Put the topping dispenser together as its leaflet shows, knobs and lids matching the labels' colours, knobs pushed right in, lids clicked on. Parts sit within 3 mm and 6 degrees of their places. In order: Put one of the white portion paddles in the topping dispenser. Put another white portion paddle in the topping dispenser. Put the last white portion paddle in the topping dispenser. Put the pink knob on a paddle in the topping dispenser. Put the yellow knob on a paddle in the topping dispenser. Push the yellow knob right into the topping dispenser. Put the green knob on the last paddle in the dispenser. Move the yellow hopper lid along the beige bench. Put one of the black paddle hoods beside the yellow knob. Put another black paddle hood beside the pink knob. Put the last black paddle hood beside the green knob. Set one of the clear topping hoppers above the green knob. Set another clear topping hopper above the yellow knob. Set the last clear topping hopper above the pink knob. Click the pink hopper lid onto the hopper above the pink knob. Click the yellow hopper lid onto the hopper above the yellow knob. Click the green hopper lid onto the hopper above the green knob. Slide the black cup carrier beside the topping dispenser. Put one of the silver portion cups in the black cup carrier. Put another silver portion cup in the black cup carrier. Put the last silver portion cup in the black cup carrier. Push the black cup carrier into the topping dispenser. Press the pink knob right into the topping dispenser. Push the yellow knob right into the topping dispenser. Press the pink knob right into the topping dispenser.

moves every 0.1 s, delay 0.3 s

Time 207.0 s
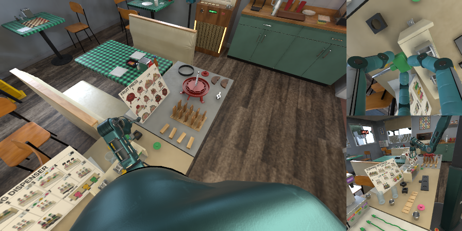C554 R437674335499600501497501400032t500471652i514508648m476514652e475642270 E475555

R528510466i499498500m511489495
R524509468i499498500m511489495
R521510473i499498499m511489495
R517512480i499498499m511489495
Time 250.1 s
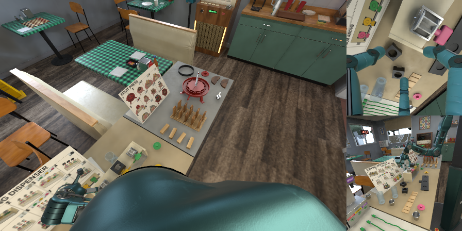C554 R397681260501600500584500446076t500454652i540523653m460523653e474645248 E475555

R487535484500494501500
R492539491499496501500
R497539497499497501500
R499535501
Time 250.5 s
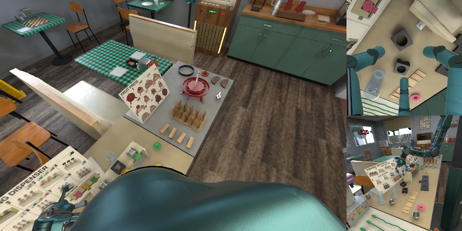C554 R387691247501600500592500460076t500453652i540523653m460523653e468643244 E475555

R501529503
R502522503
R503515503
R502510502
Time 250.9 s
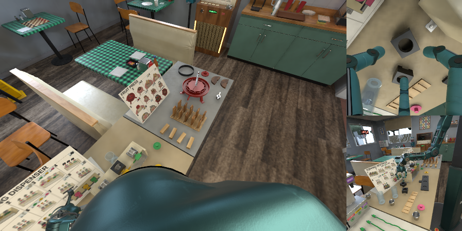C554 R385707245500600500593500464076t500453652i540523653m460523653e467643244 E475555

R501505501
hold
hold
R500502501
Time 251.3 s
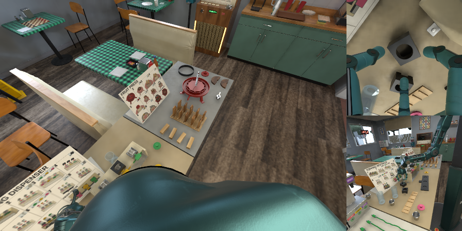C554 R386713246500600500593500463076t500453652i540523653m460523653e467643244 E475555

R501505503
R501508504500499500500
R501511504
R501512503
R500512503
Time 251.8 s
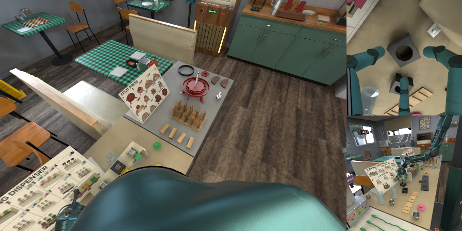C554 R386714247500600500593500463076t500453652i540523653m460523653e467643244 E475555

R500511502
R500510500
R500508500
R500505500
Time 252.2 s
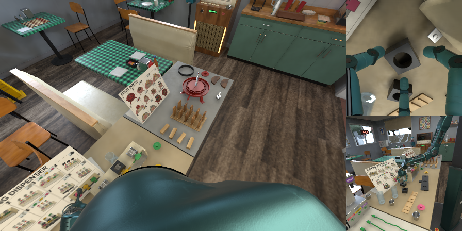C554 R386719248500600500593500464076t500453652i540523653m460523653e466643245 E475555

R500503500
hold
hold
hold
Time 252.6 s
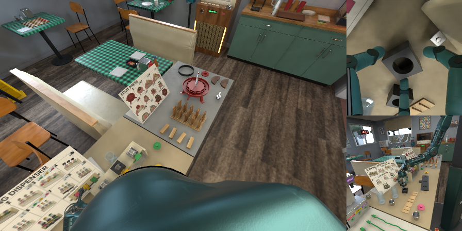C554 R386723248500600500593500464076t500453652i540523653m460523653e465642245 E475555

Rt500506500i496497500m505497500
Rt500510500
Rt500505500
Rt500505500i495497500m505497500
Rt500501500i499499500m502499500
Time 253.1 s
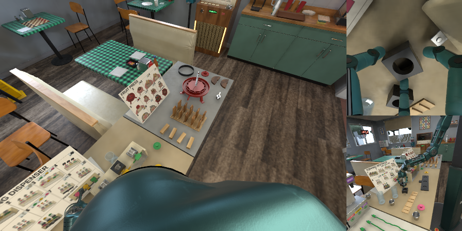C554 R386723248500600500593500464072t500456653i538522653m462522653e464642245 E475555

Rt500506499i494497499m507496498
Rt500510497i490494497m512493496
Rt500513496i487492495m515491495
Rt500512497i490494497m514492496
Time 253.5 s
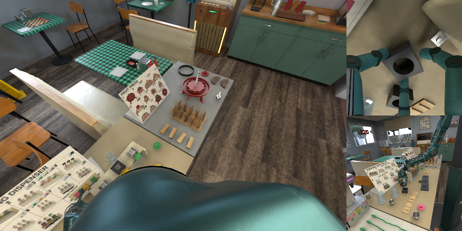C554 R386723248500600500593500464064t500460653i534520653m464521653e464642245 E475555

Rt500513497m515491496
hold
Rm515490496
hold
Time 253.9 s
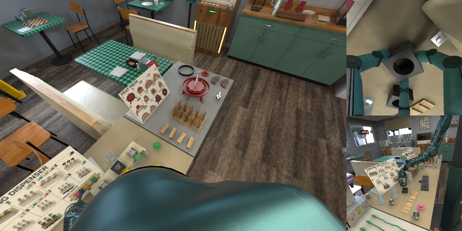C554 R386723248500600500593500464056t500462652i527516650m466520652e464642245 E475555

R500497500
R500494500t500512497i494496498m514491496
R500488500
R500481499i495497498m513491496
R500473499500501500500t500511497m513491496
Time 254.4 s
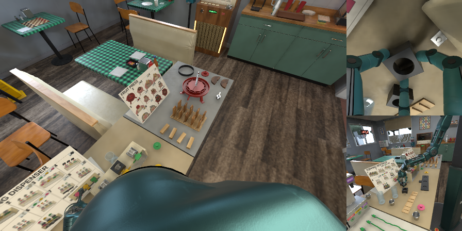C554 R386722248500600500593500464056t500462652i527516651m466520652e465642245 E475555

R499464499500502500500m513491496
R500458499500504499500t500512497m513490496
R502456500500507499500i494496498m514490496
R505458503500510499500t500513497i494496498m514489495
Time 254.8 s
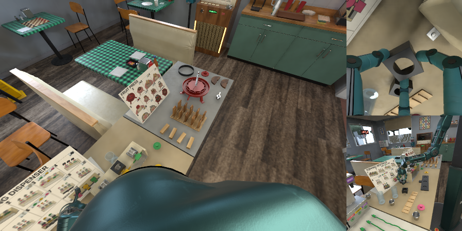C554 R386710248499600500593501463056t500462652i528516651m466520652e468643245 E475555

R507464505500512500500i494496498m514489495
R509471508500514500500t500512497i494496498m514489495
R511478510500516499500m514489496
R511482512500517499500i495496499m513490496
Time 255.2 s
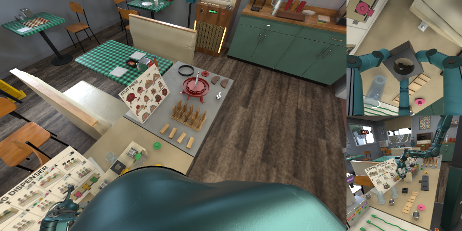C554 R387694249500600500588500453056t500462652i528516651m466520652e469644244 E475555

R510483511500517499500i495496499m513490496
R511483511500517499500i495496499m513489496
R512484512500517500500i495496498m512490496
R513489514500517500500t500511497i496496498m512490496
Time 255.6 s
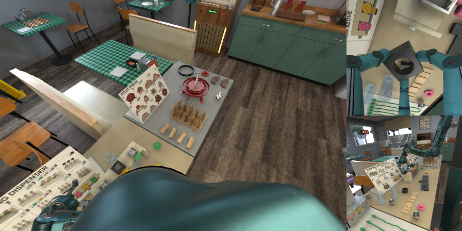C554 R392685253499600499574500433056t500462652i528516651m466520652e469644245 E475555

R514494517500517499500i496497499m511490497
R515497518500517499500i497497499m511490497
R514498519500517500500i496497499m511490497
R514499519500517500500i496496499m511490497
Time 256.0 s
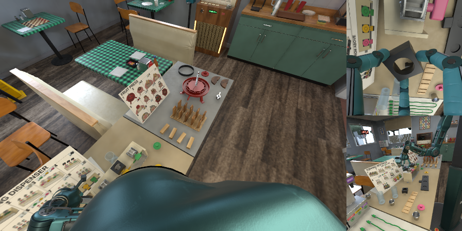C554 R397679259499600499555500416056t500462652i528516651m466520652e469644245 E475555

R514499518500517500500i496497499m511490497
R514499517500517500500i497497499m511490497
R514500517500517500500t500510498i497497499m511490497
R512502515500515500500i497497499m510490497
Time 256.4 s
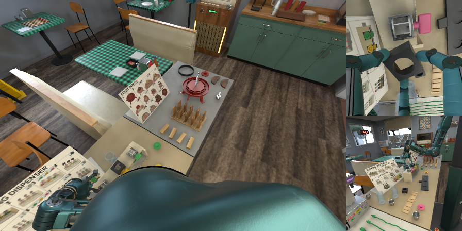C554 R404678266499600499532499405057t500462652i528516651m466520653e471644247 E475555

R510504513500513500500i497497499m510490497
R507507510500510499500i498497499m510490497
R504509507500507499500i498498499m509490497
R502508505500504500500t500509498i499498499m509490497
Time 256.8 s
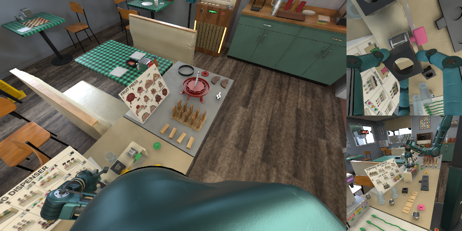C554 R409679273498600499508499400057t500462652i528516651m465520653e472645249 E475555

R501507503i499498500m509491498
R501506501i499498500m509491498
R501504500t500510498i498497500m509490497
R500502499i498497499m510490497
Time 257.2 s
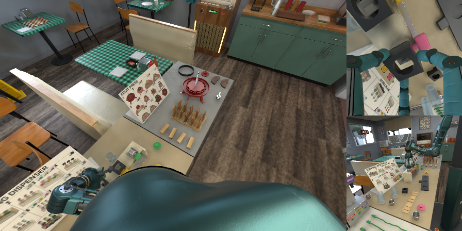C554 R411682276498600499499499400057t500462653i528516651m465520653e473645249 E475555

Rt500509498i499498499m509490497
Rt500508498i500499499m508491497
Rt500507498i501499500m507492498
R500500500i501499500m507492498
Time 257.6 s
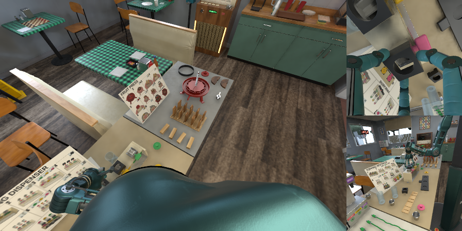C554 R411684276498600499499499400057t500462653i528516651m465520653e474645249 E475555

R500501500t500509498i499498500m509491498
R500502501501500500500t500511497i497496499m510490497
R500502501t500512497i496496498m511489496
R500502500t500510497i497496498m511489496
R500503500i498497500m510490497
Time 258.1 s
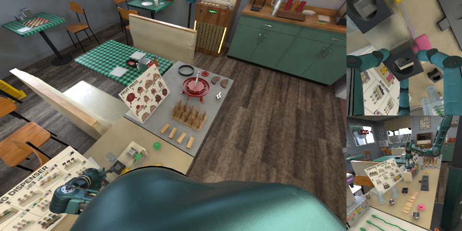C554 R411684276498600499499499400058t500462653i529517651m465520653e474645249 E475555

R500503501i499498500m510490497
R500503501i497497499m511489496
R500503500t500511497i497496498m511489496
R500503500i497496499m511489497
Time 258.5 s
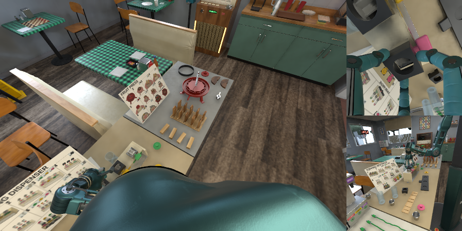C554 R411685276498600500499500400057t500462652i528516651m465520653e474645249 E475555

R500503500i498497499m511489496
R500503500i497496499m511488496
Ri497496499m511488496
R500501500i497496499m511488496
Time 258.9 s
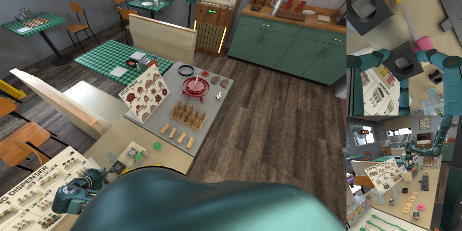C554 R411687277498600500499500400057t500462652i528516651m465520653e474645249 E475555

Ri497496499m511488496
Ri497496499m511488496
Ri497496499m511488496
Ri497497499m511488496
Ri497497499m511488496
R500501500i497497499m511488496
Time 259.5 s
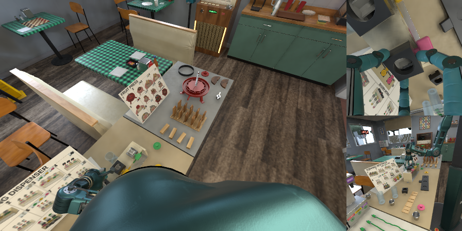C554 R411688277498600500499500400056t500462652i528516651m465520653e475645249 E475555

R500502500i498497499m511488496
Ri498497499m511488496
Ri498497499m511488496
R500502500i497496499m512488496
Rt500512497i497496499m512487496
Ri496496499m512487496
Ri497496499m512487496
Ri497496499m512487496
Ri497496499m512487496
Rt500506499i498498500m506493499
Rt500499500i499500500m501500500
Ri501500500m499500500
Rt500499500i502501500m499501500
R500502500t500498500i502501500m498501500
Rt500498500i503502500m498501500
Rt500493500i509505501m494503500
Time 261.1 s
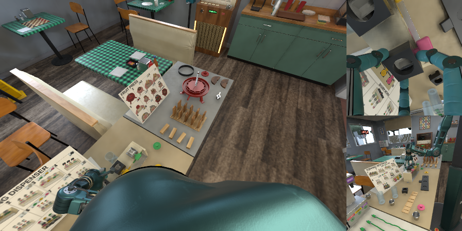C554 R410688277498600500499500400060t500460652i529517651m464521653e475645249 E475555

Ri509505501m496503500
Rt500496500m498501500
Ri504502501
hold
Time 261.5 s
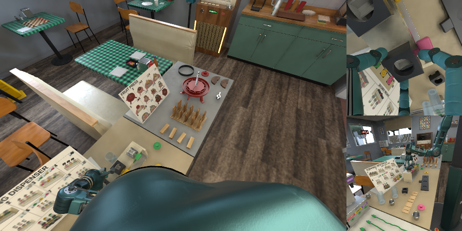C554 R411688276498600500499500400072t500455652i535520652m460523653e475645249 E475555

Ri502501500
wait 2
R500497500
R499494500
R499490498500499499500
R498487496500497499500
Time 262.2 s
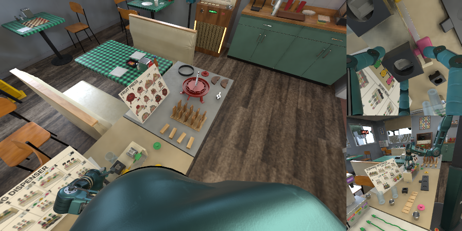C554 R411688276498600500499500400076t500454652i540523652m460523653e475645249 E475555

R496486491500494500500
R495487486500491500500
R493492481500487500500
R491497477500485499500
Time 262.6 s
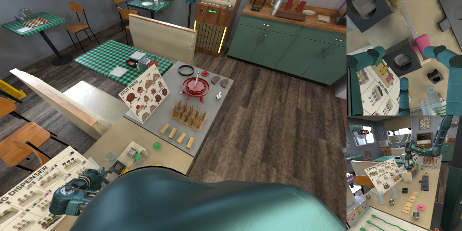C554 R410684276499600500501500400076t500454652i540523652m460523653e473645249 E475555

R490499475500483499500
R490499474500483500500
R491501473500483500500
R491504472500484500500
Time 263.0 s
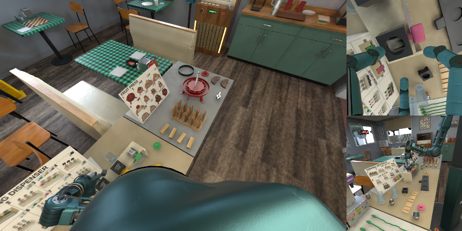C554 R407681268499600500519500402076t500454652i540523652m460523653e473645247 E475555

R491507472499484500500
R490509472499483500500t500499500i501500500
R489510473500483500500
R489510472500483501500
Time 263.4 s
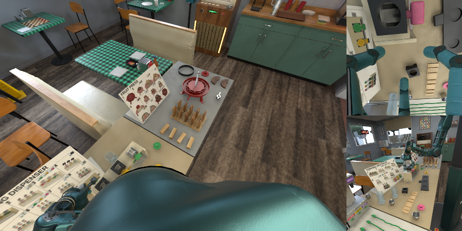C554 R403681256500600501543500410076t500454652i540523652m460523653e473645244 E475555

R489509472499483501500
R490509472499484500500
R489509473500484500500
R488511473499484501500m499500499
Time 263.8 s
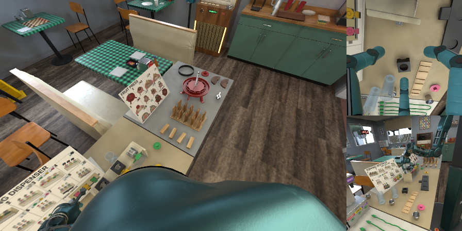C554 R399685244500600501564500423077t500453652i541523652m460523653e472645242 E475555

R489515475499485501500
R491519478500486500500
R492522483500487500500m499500500
R493525487499489501500
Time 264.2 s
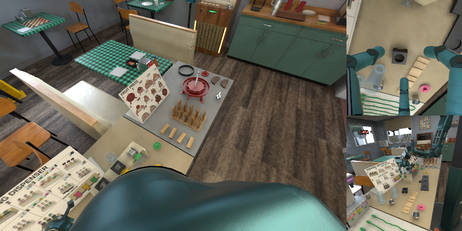C554 R394690232500600500581500441077t500453652i541523652m460523653e470644239 E475555

R494528488499489501500
R494528488500489500500t500499500
R495525489500491500500
R495522491499493501500
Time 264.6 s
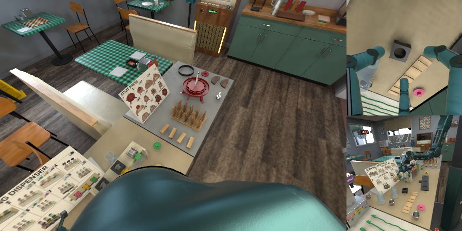C554 R390701224500600500592500460078t500453652i541523652m459524652e468643237 E475555

R497516494499495501500
R498510496500496501500
hold
R500501500
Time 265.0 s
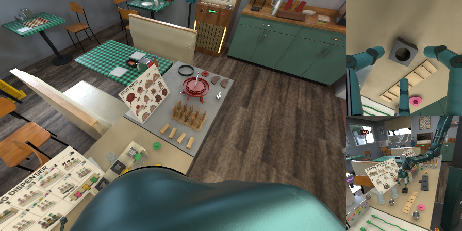C554 R388710220501600500596499471078t500452652i541523652m459524652e466642236 E475555

hold
hold
R500502500
R500505500
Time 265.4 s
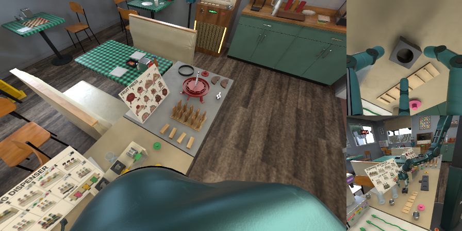C554 R387713219500600500597500475078t500452652i541523652m459524652e465642236 E475555

R501509499
R501512499
R500512499
R500512500
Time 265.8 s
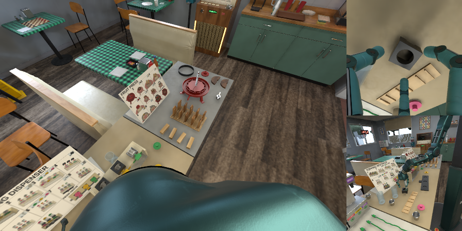C554 R387715219500600500597500474078t500452652i541523652m459524652e465642236 E475555

R500512500
R500510500
R500507500
R500505500
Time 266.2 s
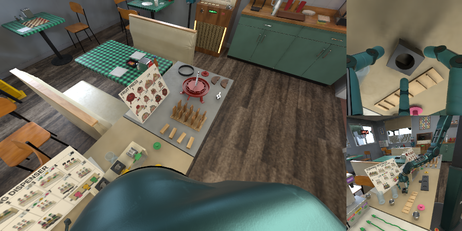C554 R387720218500600500597500474078t500452652i541523652m459524652e463641235 E475555

R500503500
hold
hold
Rt500503500i498499500m502499500
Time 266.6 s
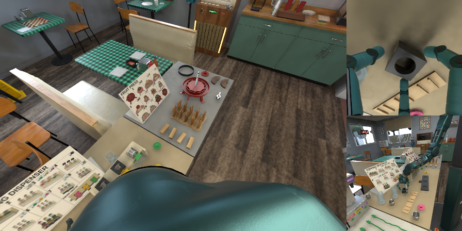C554 R387723218500600500597500474078t500452652i541523652m459524652e462640234 E475555

Rt500508500i493496500m507496500
Rt500505500i497498500m504498500
Rt500504499i494497499m506497499
Rt500502500i499499500m501499500
Rt500505500i496498500m504498500
Ri497498501m503498501
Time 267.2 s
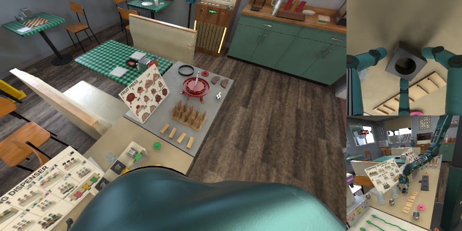C554 R387723218500600500597500474068t500458652i537521652m463521652e462640234 E475555

Rt500504500
Rt500501500i498499500m502499500
Rt500504499i493496498m507496498
Rt500508498i487493496m513493496
Rt500509497i486492495m514492495
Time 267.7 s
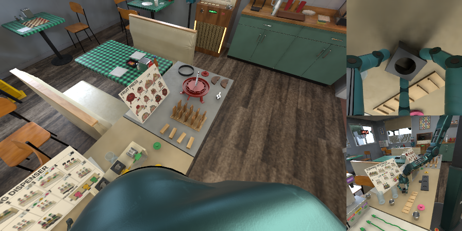C554 R387723218500600500597500474060t500463652i534520653m466520653e462640234 E475555

Ri487492496
hold
Rt500505499
hold
